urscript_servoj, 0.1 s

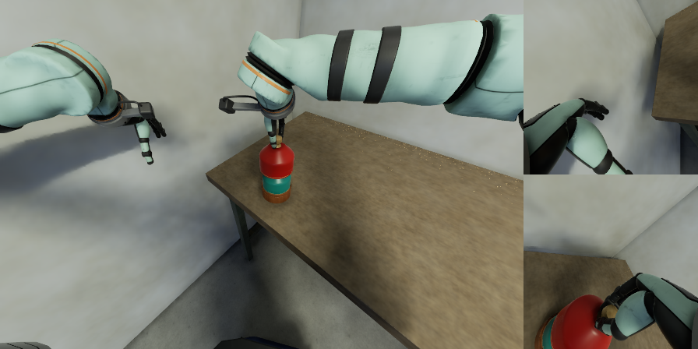R joints 127 29 -86 82 -129 97 -126, 555 73 194, 0 -2 -100, 100 -4 0, 11, tips 13 24 104, 18 45 105, 3 50 106. L joints 102 102 -69 123 110 -99 99, 481 352 200, 0 0 -100, -93 -38 0, 81, tips 13 17 100, 18 -95 101, 3 -96 102. Torso joints 177. Base. Head 12 32. Camera 192 21 436, 69 18 -70, 20 -98 -4
servoj([2.2217, 0.5075, -1.5045, 1.4314, -2.2443, 1.6880, -2.1919]) # right
rq_move(222) # right
set_thumb([0.013, 0.024, 0.104]) # right
set_index([0.018, 0.045, 0.105]) # right
set_middle([0.003, 0.050, 0.106]) # right
servoj([1.7780, 1.7853, -1.2001, 2.1529, 1.9198, -1.7221, 1.7343]) # left
rq_move(0) # left
set_thumb([0.013, 0.017, 0.100]) # left
set_index([0.018, -0.095, 0.101]) # left
set_middle([0.003, -0.096, 0.102]) # left
set_torso([0.177])
set_base([0.000, 0.000, 0.0000])
set_head([0.2105, 0.5629])

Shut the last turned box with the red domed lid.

servoj([2.2147, 0.5121, -1.5088, 1.4566, -2.2654, 1.6788, -2.1619]) # right
rq_move(255) # right
set_thumb([0.013, 0.035, 0.101]) # right
set_index([0.017, 0.040, 0.103]) # right
set_middle([0.004, 0.044, 0.103]) # right
servoj([1.7780, 1.7843, -1.2002, 2.1523, 1.9198, -1.7228, 1.7349]) # left
set_index([0.018, -0.096, 0.100]) # left
set_middle([0.003, -0.095, 0.103]) # left
set_base([0.000, 0.000, -0.0001])
set_head([0.2120, 0.5639])
